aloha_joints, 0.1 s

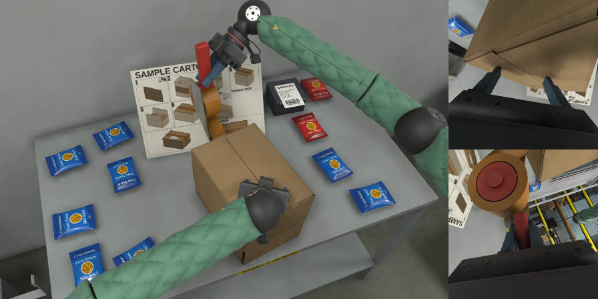R joints 84 10 -64 50 -62 83 126, 990 116 369, -21 78 -59, -98 -14 17, 22. L joints 86 52 -88 132 52 -59 53, 684 70 249, 57 -43 -70, 60 80 0, 88. Torso joints 631. Base. Camera 240 385 1110, 55 -25 -80, -39 -92 2
[1.505, 0.900, -1.544, 2.306, 0.901, -1.034, 0.927, 0.80, 1.472, 0.174, -1.108, 0.871, -1.085, 1.450, 2.205, 0.20, 0.631, 0.000, 0.000, 0.000]

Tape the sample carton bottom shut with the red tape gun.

[1.503, 0.896, -1.550, 2.303, 0.899, -1.040, 0.924, 0.80, 1.472, 0.170, -1.109, 0.872, -1.086, 1.446, 2.206, 0.00, 0.631, 0.000, 0.000, 0.000]
